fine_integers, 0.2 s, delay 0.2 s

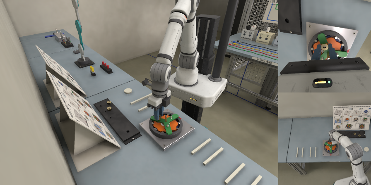R 536 102 78, 1 0 -100, -100 2 -1, 23. Camera 1033 437 619, -61 -55 -56, -65 76 -4
53567,10216,7844,-22002,22342,-150,2333

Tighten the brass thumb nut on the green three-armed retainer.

53657,10338,7824,-9967,29707,-36,1317
